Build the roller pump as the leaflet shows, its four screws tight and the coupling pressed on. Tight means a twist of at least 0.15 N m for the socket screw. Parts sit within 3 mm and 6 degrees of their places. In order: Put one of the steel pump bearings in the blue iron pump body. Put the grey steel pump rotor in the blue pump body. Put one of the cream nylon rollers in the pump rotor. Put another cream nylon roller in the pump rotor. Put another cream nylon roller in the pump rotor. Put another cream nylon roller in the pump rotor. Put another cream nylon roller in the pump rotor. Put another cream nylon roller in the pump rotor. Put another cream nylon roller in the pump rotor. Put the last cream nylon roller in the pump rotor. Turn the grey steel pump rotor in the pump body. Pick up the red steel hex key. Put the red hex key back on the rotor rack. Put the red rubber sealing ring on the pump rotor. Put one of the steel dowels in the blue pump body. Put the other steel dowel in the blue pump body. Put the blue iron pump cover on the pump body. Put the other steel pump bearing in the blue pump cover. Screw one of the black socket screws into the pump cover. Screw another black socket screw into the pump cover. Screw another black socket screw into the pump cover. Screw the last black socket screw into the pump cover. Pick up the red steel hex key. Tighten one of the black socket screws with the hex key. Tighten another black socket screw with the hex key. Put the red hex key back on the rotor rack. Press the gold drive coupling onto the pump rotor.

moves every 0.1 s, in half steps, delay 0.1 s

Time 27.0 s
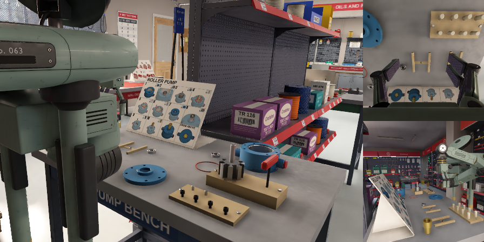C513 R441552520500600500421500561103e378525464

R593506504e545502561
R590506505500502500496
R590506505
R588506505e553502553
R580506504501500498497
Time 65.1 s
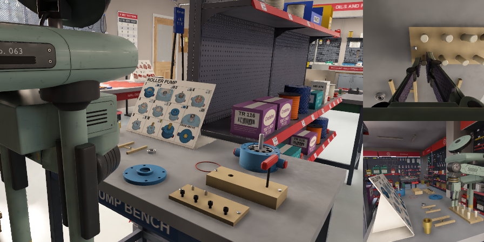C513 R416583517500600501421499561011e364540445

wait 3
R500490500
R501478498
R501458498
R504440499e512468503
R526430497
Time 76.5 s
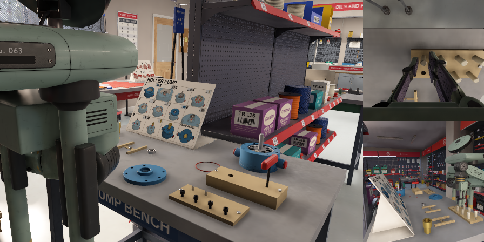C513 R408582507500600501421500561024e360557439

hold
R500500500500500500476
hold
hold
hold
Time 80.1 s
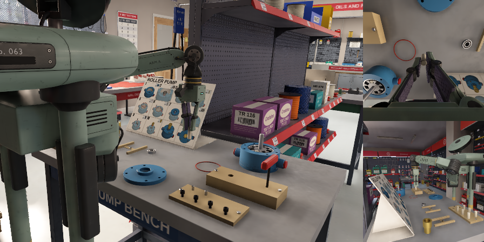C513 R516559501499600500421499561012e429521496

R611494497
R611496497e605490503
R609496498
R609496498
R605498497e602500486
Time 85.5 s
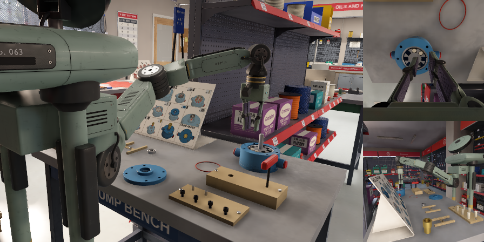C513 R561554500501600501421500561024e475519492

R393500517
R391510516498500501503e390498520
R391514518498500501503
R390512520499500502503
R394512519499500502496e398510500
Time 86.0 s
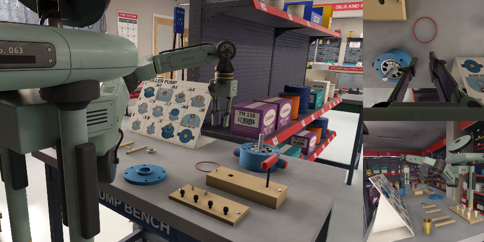C513 R532555504501600501421500561027e445519497

R393512519
R391512518e397514489
R393512517
R393512517
R393514517e407524477
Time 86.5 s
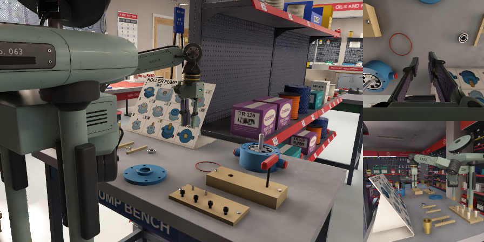C513 R504558509501600501421500561023e419523494

R393514519
R393512519498500501504e414526467
R391512518
R391510518e420524454
R391510518499500502497e422502438
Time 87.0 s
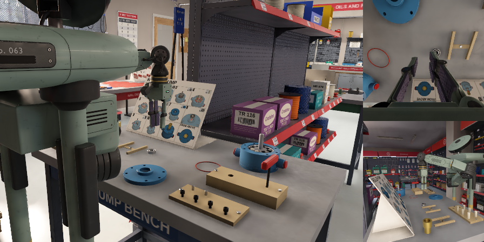C513 R475561514501600500421501561027e395530484

R389512518e426502433
R387514515e429500427
R392514514e438500428
R392512514e444508434
R391510516e454504435
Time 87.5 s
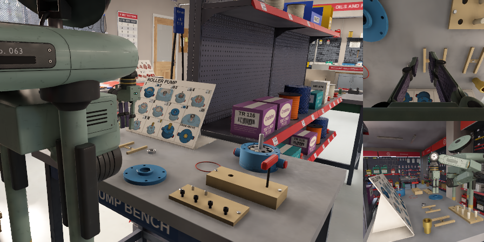C513 R446564518501600500421500561024e377531466

R395510517e463496435
R395510517e467504442
R393510517
R393514517e475508451
R409528513e481494451
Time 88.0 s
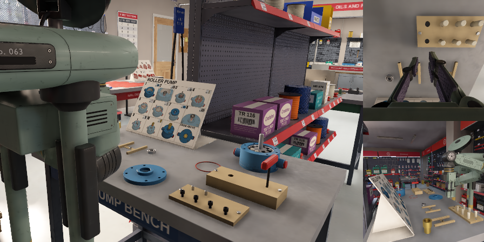C513 R417567523501600500421501561024e368533451

R426546510
R458560507e483526480
R486564504
R500546500
R502528501502500501500
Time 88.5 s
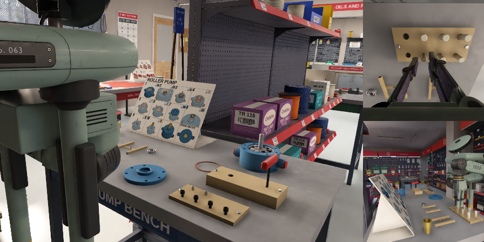C513 R407581524500600500421500561024e365538447

R500514500
hold
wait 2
R500498500500500500503
hold
R501500498500500500494
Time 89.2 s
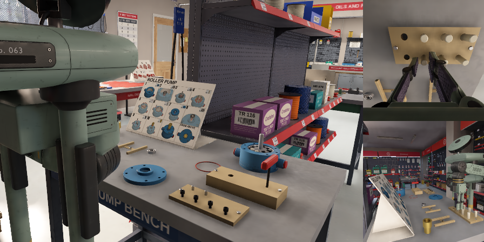C513 R407582524500600501421500561027e364539446

R499500498
hold
hold
hold
hold
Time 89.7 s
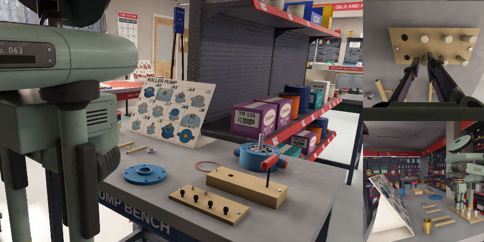C513 R407582524500600501421500561019e364540446

R500502500500500500481
hold
R500500500
hold
hold
hold
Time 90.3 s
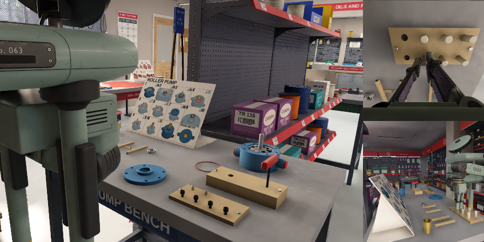C513 R407582524500600501421500561012e364540446

hold
hold
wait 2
R500490500
R502478501e504484499
R502460499
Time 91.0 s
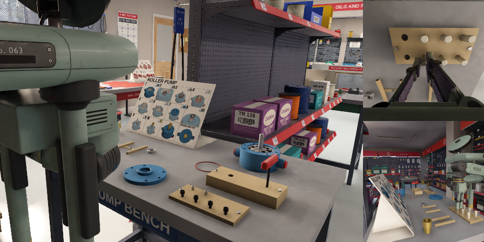C513 R407580524500600501421500561012e365538446

R505442497
R520428497e516462509
R540426497
R573446494e528458527
R596472491
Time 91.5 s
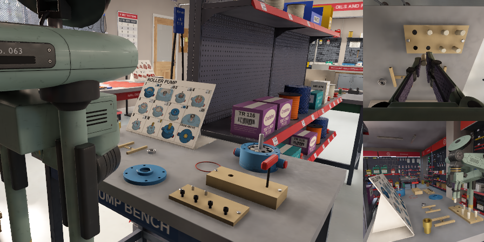C513 R416564523500600501421499561012e369529449

R605488489e528488548
R607492491
R607494491e533498559
R610494488
R612496487e544496563
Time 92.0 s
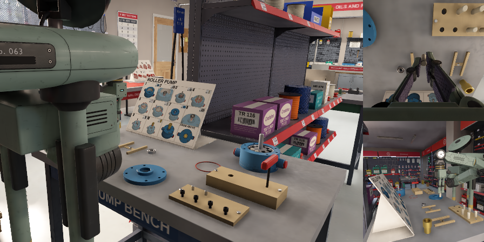C513 R444561520500600501421499561012e379525464

R612496489e551502567
R605496491
R604494493e561500563
R606494493e568506568
R606494493
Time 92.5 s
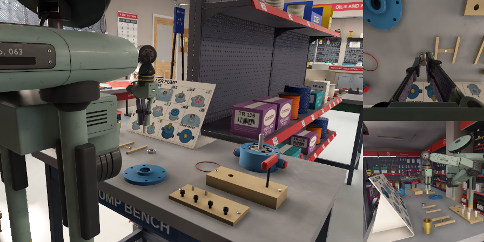C513 R473560518500600500421499561012e395525482

R607494491
R608494488
R612494487e587478536
R612492489
R614490489
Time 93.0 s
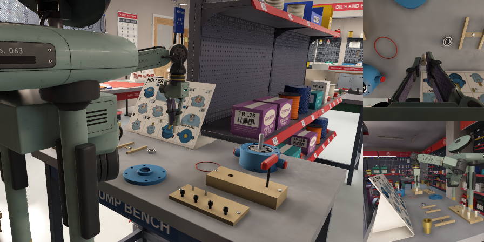C513 R503558515499600500421499561012e419520493

R607492489e597510532
R603492488
R603494490
R607494491
R609494492
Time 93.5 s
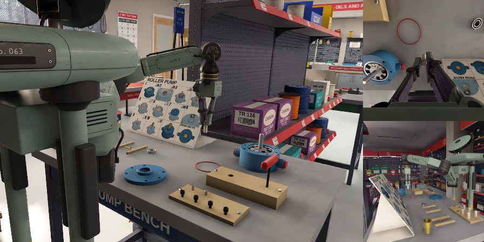C513 R531556512499600500421499561012e446521498

R609494492e603496490
R607494491
R607492489
R607494489
R605500489e607506460
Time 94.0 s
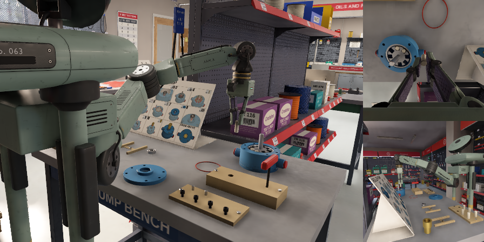C513 R560554509499600500421500561012e476522493

R595510490
R562530495
R529550500
R507546504
R499528502
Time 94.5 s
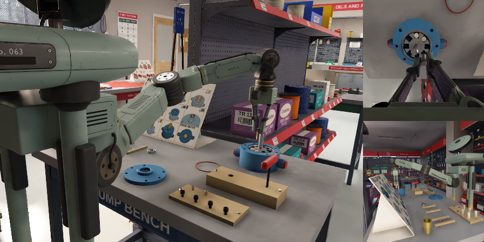C513 R574562507500600501421499561012e490526489

R500516500
R499512502
R499508502
hold
R500502500
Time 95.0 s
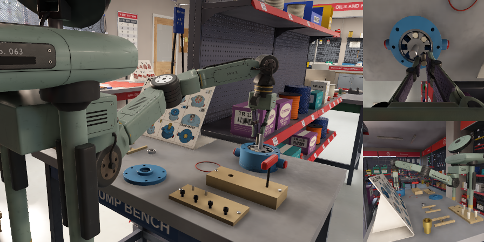C513 R574565507500600501421500561012e489528490

R500502500
hold
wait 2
R499504502
R499508502e496496501
R499508502
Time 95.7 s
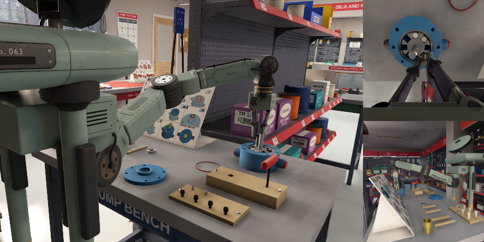C513 R574566508500600501421500561012e489528491

R499506502
R498508499
R498508499
R500504500
hold
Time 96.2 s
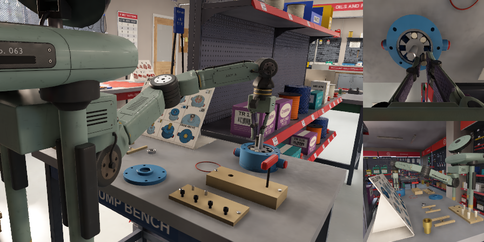C513 R574568508500600501421500561012e488528491

hold
hold
R500506500
R501514498
R501520498
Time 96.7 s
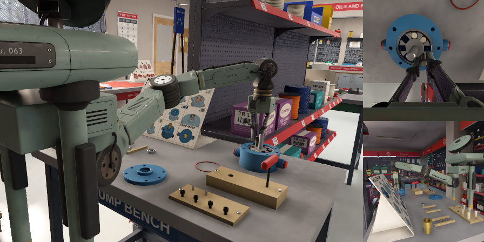C513 R574569508500600501421500561012e488529492

R500520500
R500518500
R498516499
hold
R500502500
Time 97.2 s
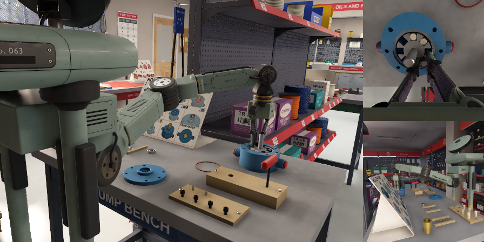C513 R574574508500600501421500561012e487531493

hold
hold
R500500500500500500514
R500500500500500500508
hold
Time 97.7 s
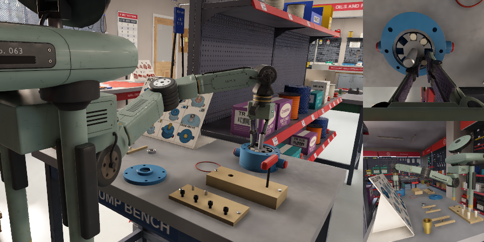C513 R574574507500600501421500561021e487531493

hold
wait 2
R500490500
R500478500500500500504
R500458500
R500440500e509470482
